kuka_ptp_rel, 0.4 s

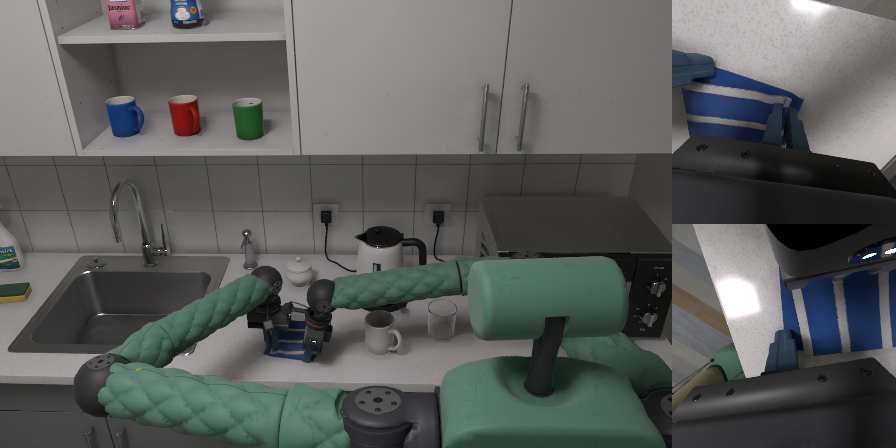R joints 87 -9 -98 85 86 -67 5, 603 439 925, 0 26 -97, 100 0 0, 0. L joints 78 80 -86 113 85 -83 30, 646 539 931, 1 0 -100, 5 100 0, 8. Torso joints 679. Camera -633 254 2027, 87 7 -49, 6 -100 -3

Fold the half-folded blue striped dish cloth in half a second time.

R: PTP_REL {A1 -0.03, A2 -0.04, A3 0.00, A4 -0.12, A5 0.03, A6 -0.02, A7 -0.08}
R: GRIP(0.5)
L: PTP_REL {A1 0.14, A2 -0.04, A3 0.07, A4 -0.07, A5 -0.10, A6 -0.51, A7 -0.52}
L: GRIP(0.3)
